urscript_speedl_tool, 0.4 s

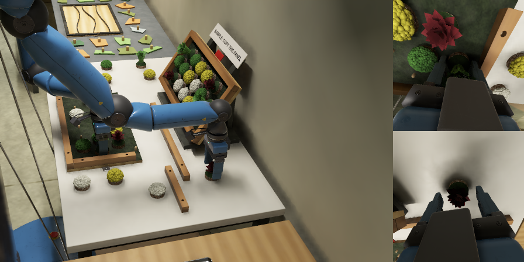R 131 988 1271, 0 100 0, 30 0 -95, 74. L -251 994 1350, 0 100 0, 31 0 -95, 53. Base. Camera 1027, 4 55 83, 100 -8 0

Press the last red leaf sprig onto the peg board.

speedl(in_tool([-0.001, 0.000, 0.043, 0.00, -0.01, 0.00]), a=5) # right
rq_move(86) # right
speedl(in_tool([0.000, 0.000, 0.017, 0.00, 0.00, 0.00]), a=5) # left
rq_move(146) # left
set_base([0.000, 0.000, 0.000])
